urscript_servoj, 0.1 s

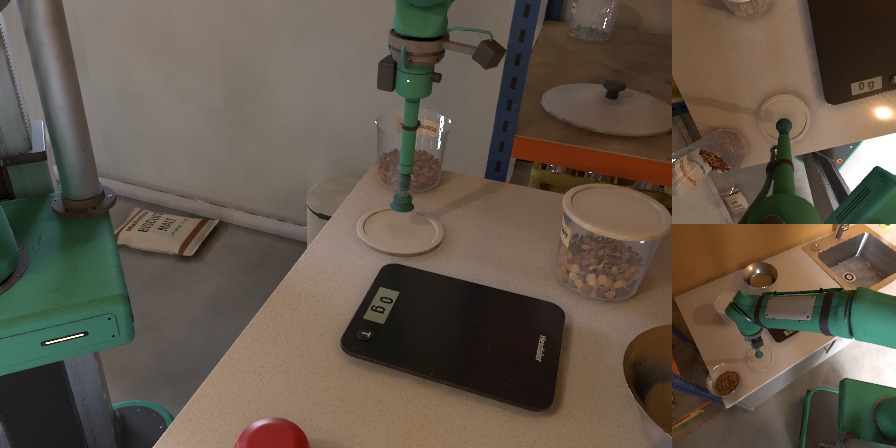R joints -77 28 1 91 -20 71 17, 187 562 41, 0 0 -100, 64 -77 0, 40. Torso joints 530. Camera 815 186 480, -77 34 -54, 39 92 2
servoj([-1.3467, 0.4891, 0.0095, 1.5861, -0.3416, 1.2448, 0.3046])
rq_move(0)
set_torso([0.530])

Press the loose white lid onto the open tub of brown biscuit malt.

servoj([-1.3451, 0.4998, 0.0229, 1.5904, -0.3309, 1.2112, 0.3144])
